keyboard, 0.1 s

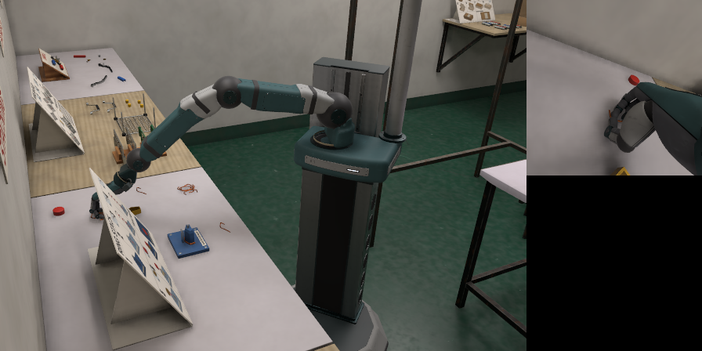R -498 921 1396, -3 98 -20, -99 0 12, 0, tips 18 39 105, 19 52 107, 7 44 70. Base. Camera 916, 1 47 88, 100 -2 0

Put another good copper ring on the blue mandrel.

> middle 0 0 -2
